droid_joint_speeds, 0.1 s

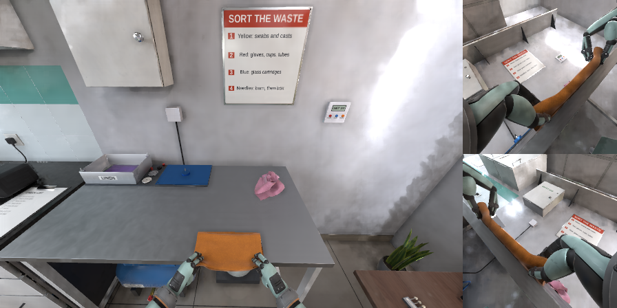R joints 20 46 -72 113 -64 -55 128, 381 -72 17, 71 40 -58, 51 29 81, 5, tips 12 28 105, 16 45 106, 3 46 107. L joints 21 53 -76 114 -65 -59 137, 380 115 16, 72 -38 -58, -51 27 -82, 4, tips 12 -29 105, 14 -46 106, 3 -45 107. Torso joints 330. Base. Head 1 27. Camera 107 2 596, 87 2 -50, 2 -100 0

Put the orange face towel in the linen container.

[0.03, 0.04, 0.05, 0.12, 0.17, 0.04, -0.14, 1.00, 0.000, 0.000, 0.000, 0.000, 0.000, 0.000, 0.000, 0.000, 0.000, 0.03, 0.07, 0.04, 0.17, 0.19, 0.06, -0.21, 1.00, 0.000, 0.000, 0.000, 0.000, 0.000, 0.000, 0.000, 0.000, 0.000, 0.000, 0.000, 0.000, 0.00, 0.00, 0.00]
